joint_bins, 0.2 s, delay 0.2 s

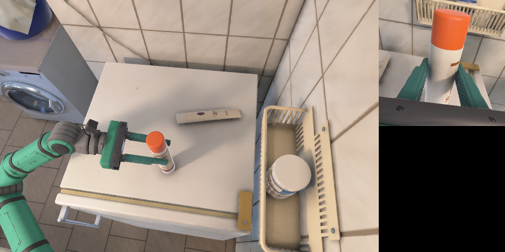R joints -54 88 54 122 -127 -46 -164, 491 -231 1392, 6 -97 -23, -100 -6 0, 47. Camera 268 -372 2056, 42 11 -90, 15 -99 -6

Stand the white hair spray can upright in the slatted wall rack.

130 133 122 123 124 125 125 74
